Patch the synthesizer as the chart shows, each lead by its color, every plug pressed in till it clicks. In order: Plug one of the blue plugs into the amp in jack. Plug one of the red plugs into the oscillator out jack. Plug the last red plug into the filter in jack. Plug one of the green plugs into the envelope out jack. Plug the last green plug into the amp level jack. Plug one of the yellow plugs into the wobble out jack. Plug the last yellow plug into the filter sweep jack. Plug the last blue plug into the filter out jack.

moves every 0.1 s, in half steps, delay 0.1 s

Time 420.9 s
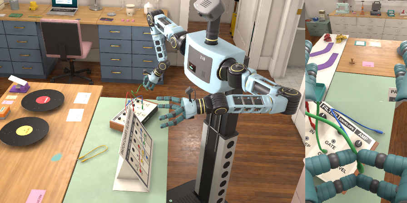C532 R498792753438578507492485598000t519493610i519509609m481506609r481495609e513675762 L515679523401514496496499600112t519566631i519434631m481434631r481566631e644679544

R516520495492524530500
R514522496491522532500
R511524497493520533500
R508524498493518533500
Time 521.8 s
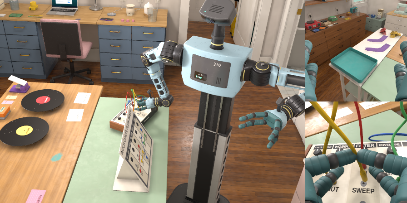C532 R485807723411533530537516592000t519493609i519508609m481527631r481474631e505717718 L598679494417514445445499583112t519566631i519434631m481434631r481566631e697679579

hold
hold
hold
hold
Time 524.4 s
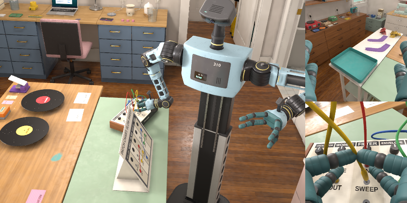C532 R484809722411534530537516592000t519493609i519508609m481527631r481474631e505718717 L598679494417514445445499583112t519566631i519434631m481434631r481566631e697679579

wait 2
R500502500
R500504500
R500506500
R500508500
R500510500
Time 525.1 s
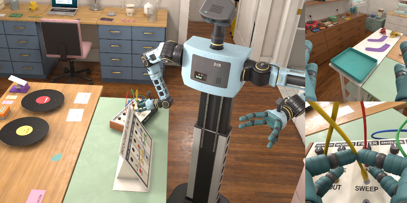C532 R484809722411533530537516592000t519493609i519508609m481527631r481474631e506718717 L598679494417514445445499583112t519566631i519434631m481434631r481566631e697679579

R500510500
R499508502
R499506502
hold
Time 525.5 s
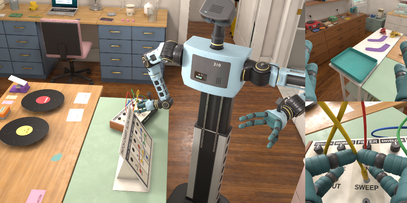C532 R484810722411533530537516592000t519493609i519508609m481527631r481474631e506719717 L598679494417514445445499583112t519566631i519434631m481434631r481566631e697679579

hold
hold
hold
R499502502501500498500
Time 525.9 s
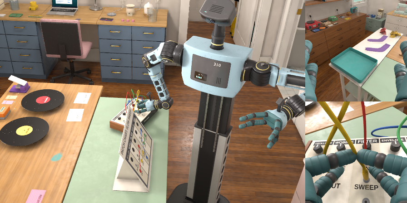C532 R484811722411534530537516592000t519493609i519508609m481527631r481474631e506719717 L598679494417514445445499583112t519566631i519434631m481434631r481566631e697679579

R499502502504500497500
R499504502507502495500
R499504502511502492500e492502493
R501504503516502493500
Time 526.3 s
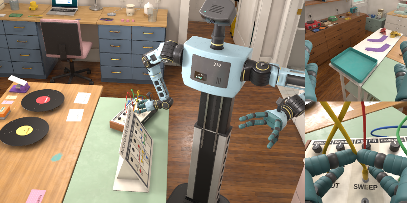C532 R484811722411534531537513592000t519493609i519508609m481527631r481474631e506719716 L598679494417514445445499583112t519566631i519434631m481434631r481566631e697679579

R500502504519502490500
R500502504520502488500
R500500504520502488500
R500500504520502488500
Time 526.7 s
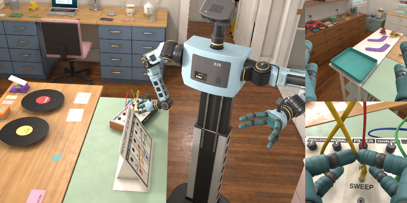C532 R485811723413536535538502592000t519493609i519508609m481527631r481474631e505719716 L598679494417514445445499583112t519566631i519434631m481434631r481566631e697678579

R501500503517502489500
R501502503514502492500
R501502503510502494500
hold
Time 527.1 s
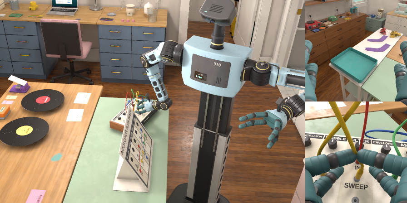C532 R485811723416537539539492592000t519493609i519508609m481527631r481474631e504719715 L598679494417514445445499583112t519566631i519434631m481434631r481566631e697678579

hold
hold
hold
Rm500493501r500507501
Rm500490499r500509499
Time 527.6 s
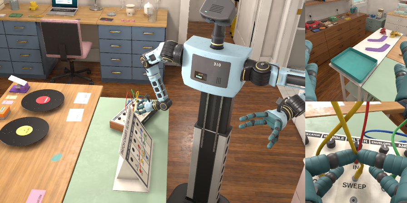C532 R485811723416537541540490591000t519493609i519508609m481526631r481474631e504719715 L598679494417514445445499583112t519566631i519434631m481434631r481566631e697678579

Rm500488497r500511497
Rm500488497r500512497
Rm500490497r500510497
Rm500490497r500509498
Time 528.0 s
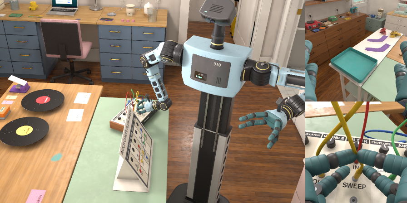C532 R485811723416537541540490591000t519493609i519508609m481514629r481487629e504719715 L598679494417514445445499583112t519566631i519434631m481434631r481566631e697678579

Rm500489496r500509498
Rm500489495r500508497
Rm500489495r500509497
hold
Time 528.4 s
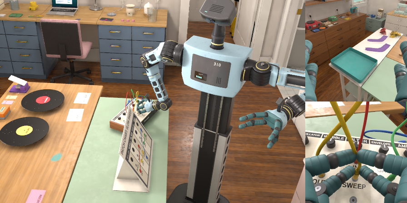C532 R485811723416537541540490591000t519493609i519508609m481511628r481491628e504719715 L598679494417514445445499583112t519566631i519434631m481434631r481566631e697678579

hold
hold
R496506503
R496508503
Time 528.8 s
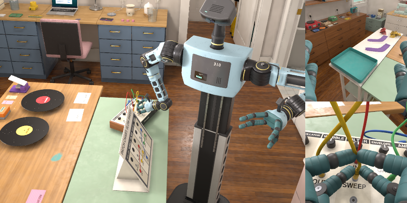C532 R485811723416537541540490591000t519493609i519508609m481511628r481491628e504719715 L598679494417514445445499583112t519566631i519434631m481434631r481566631e697678579

R496512503
R496512503
R499514502
R499514502
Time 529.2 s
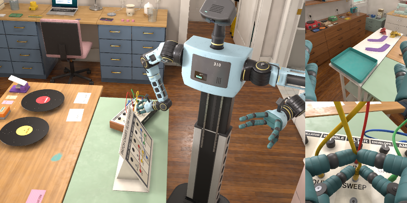C532 R485812724416536541540490591000t519493609i519508609m481511628r481491628e505720715 L598679494417514445445499583112t519566631i519434631m481434631r481566631e697678579

R500514500
hold
hold
hold
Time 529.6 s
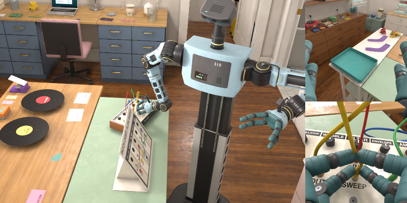C532 R485813724416536541540489591000t519493609i519508609m481511628r481491628e505721715 L599679493417514445445499583112t519566631i519434631m481434631r481566631e697678579

hold
hold
hold
R499506502
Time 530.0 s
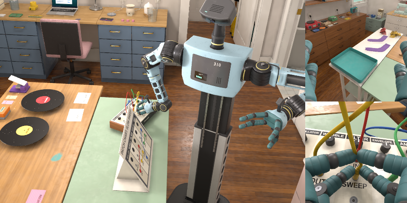C532 R485814723416537541540489591000t519493609i519508609m481511628r481491628e505721715 L598679494417514445445499583112t519566631i519434631m481434631r481566631e697678579

R499508502
R499510502
hold
R499510502
